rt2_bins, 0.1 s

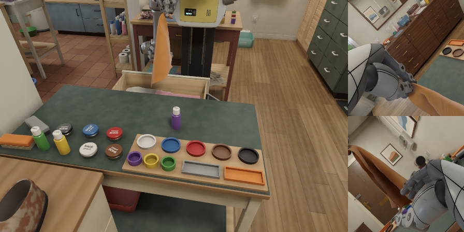R 570 -112 957, 70 72 -1, 70 -68 22, 37, tips 14 25 134, 25 78 135, 6 79 135, -11 78 132. L 637 -94 1153, 6 25 -97, -41 -87 -26, 0, tips 19 -52 133, 28 -58 137, 6 -44 131, -11 -51 131. Base. Camera 1506 62 1376, -77 -11 -63, -15 99 0

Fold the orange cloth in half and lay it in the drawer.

0 131 133 128 126 128 127 163 128 128 128 128 128 128 128 128 128 128 128 128 128 128 128 128 128 128 255 128 128 128 128 128 128 128 128 128 128 128 128 128 128 128
